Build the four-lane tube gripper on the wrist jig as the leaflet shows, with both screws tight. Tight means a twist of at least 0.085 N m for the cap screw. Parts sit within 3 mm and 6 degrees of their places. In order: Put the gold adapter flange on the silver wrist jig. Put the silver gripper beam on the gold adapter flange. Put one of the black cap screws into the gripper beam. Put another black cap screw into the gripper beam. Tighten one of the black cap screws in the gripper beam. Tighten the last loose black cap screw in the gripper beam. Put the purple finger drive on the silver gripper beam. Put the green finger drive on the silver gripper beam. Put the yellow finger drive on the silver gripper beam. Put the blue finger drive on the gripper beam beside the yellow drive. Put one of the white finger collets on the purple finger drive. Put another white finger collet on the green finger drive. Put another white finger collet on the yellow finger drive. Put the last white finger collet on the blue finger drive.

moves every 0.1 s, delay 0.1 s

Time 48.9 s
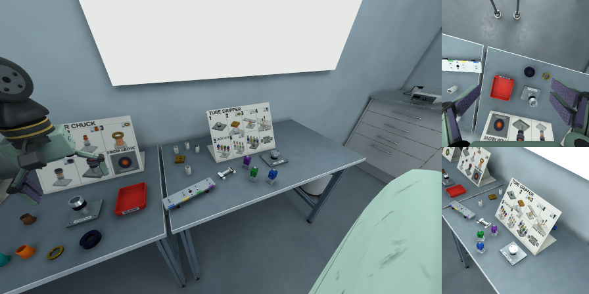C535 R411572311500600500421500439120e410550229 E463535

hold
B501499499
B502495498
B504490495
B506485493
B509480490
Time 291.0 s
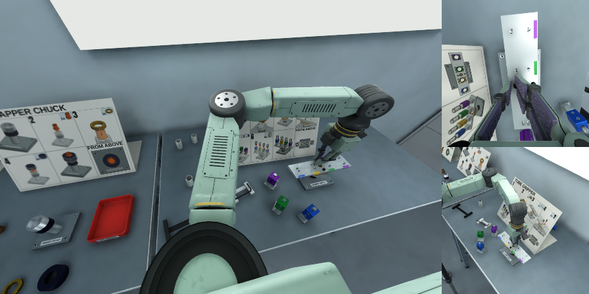C548 R597612336499600501512501401014e507559335 E488548

R501502499499515500500
R500502499500515499500
R500502499500514499500
R500501500500514500500
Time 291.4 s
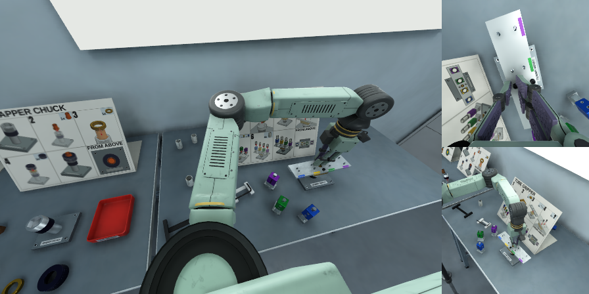C548 R597612336500600501491501400015e507560336 E488548

R501501500500514501500
R501501500500514500500
R500501500500509500500
hold
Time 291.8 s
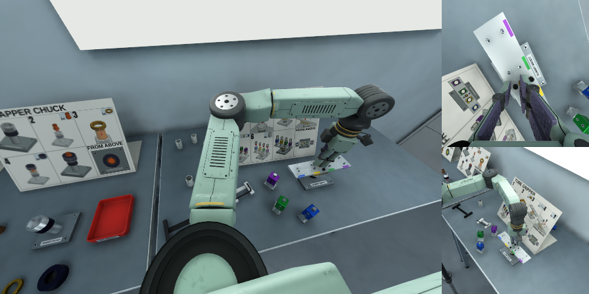C548 R597612336500600500472500404017e507560336 E488548

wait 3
R500501501500500500483
hold
R500500502
hold
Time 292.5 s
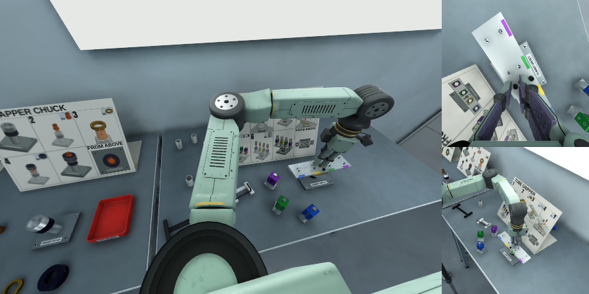C548 R597612336500600500471500404009e507561336 E488548

hold
hold
hold
hold
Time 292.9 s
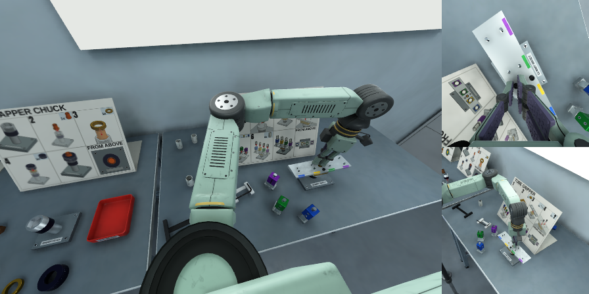C548 R597612336500600500471500404006e507561336 E488548

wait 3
R501500500500502500500
R501500500500504500500
R501500500500505500500
R501500500500505499500
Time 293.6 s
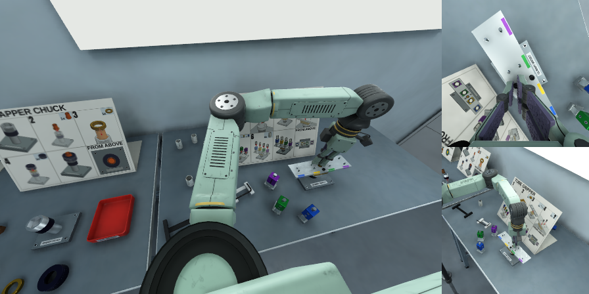C548 R597612336499600500468500405006e507561336 E488548

R501500500500505499500
R501500500500505500500
R501500500500506500500
R501500500500506500500
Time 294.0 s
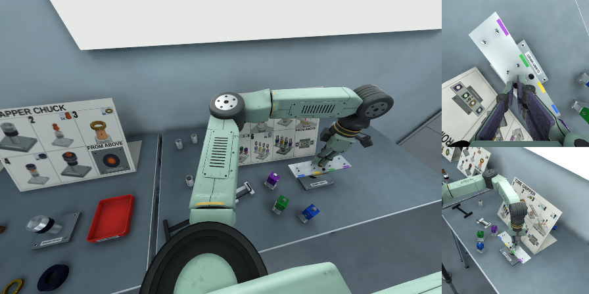C548 R597612336500600500462500407006e507561336 E488548

hold
R501500500500503500500
hold
R501500500500502499500
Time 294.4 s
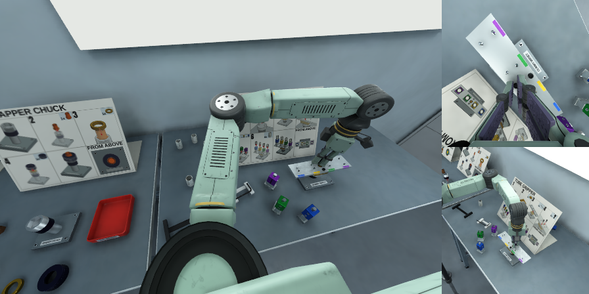C548 R597612336499600501457500410006e507561336 E488548

R501500500500502499500
R501500501500502500500
R501500501500503500500
R501500500500504500500
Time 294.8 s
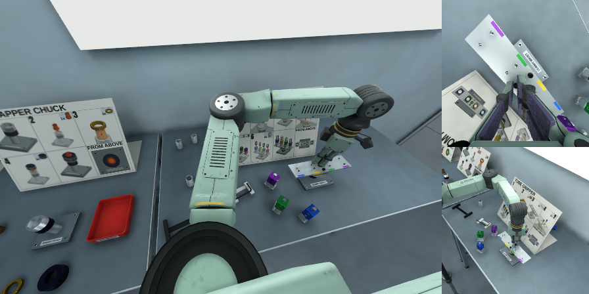C548 R597612336500600500455500411006e507561336 E488548

R501500500500504499500
R501500500500503499500
R501500501500502500500
R501500500500502500500
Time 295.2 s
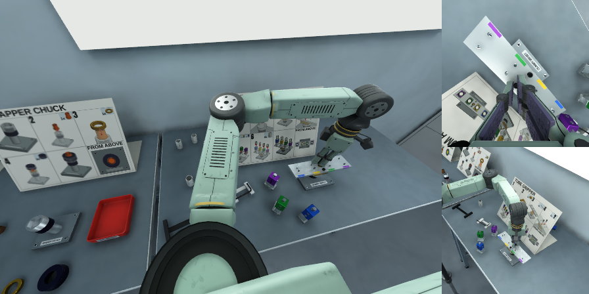C548 R597612336500600500451500413006e507561336 E488548

R501500500500502500500
hold
R501500500500501500500
hold
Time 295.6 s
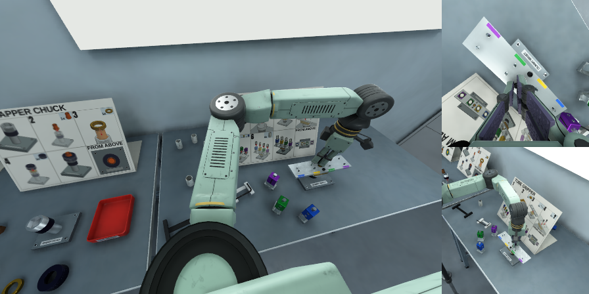C548 R597612336499600500449500414005e507561336 E488548

hold
R501499500500503499500
R501499500500506499500
R501500500500507500500
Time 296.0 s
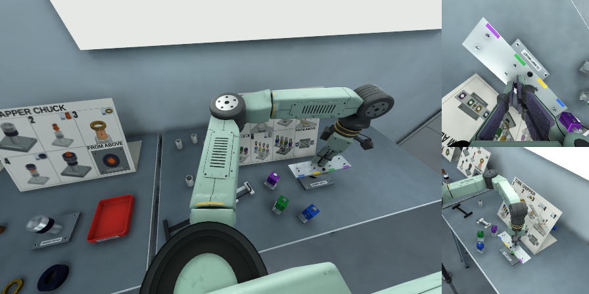C548 R597612336500600501446500416004e507561336 E488548

R501500499500507500500
R501500499500507500500
R501500499499507500500
R501500499499505500500
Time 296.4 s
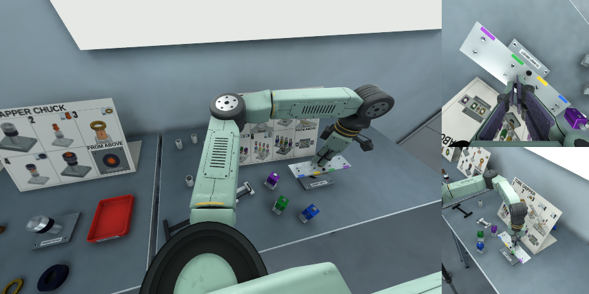C548 R597612336500600501439500421004e508562336 E488548

R500500500500499500500
hold
hold
hold
